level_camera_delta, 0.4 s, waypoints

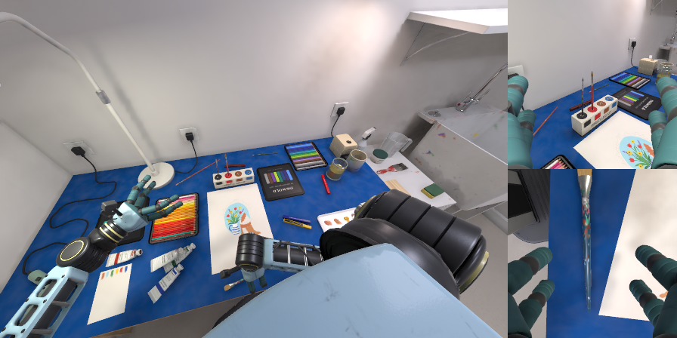R -8 665 121, 0 100 0, -38 0 92, 74, tips 19 -43 128, 19 47 131, -19 45 130, -19 -47 131. L -285 445 295, 55 0 83, 83 0 -55, 112, tips 19 66 131, 19 -66 131, -19 -66 131, -19 66 131. Base. Head -34 49. Camera 720, 0 75 66, 100 0 0

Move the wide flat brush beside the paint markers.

R505522492500500500463t500519481i500480480m500480480r500520480 L500500500 B500500500
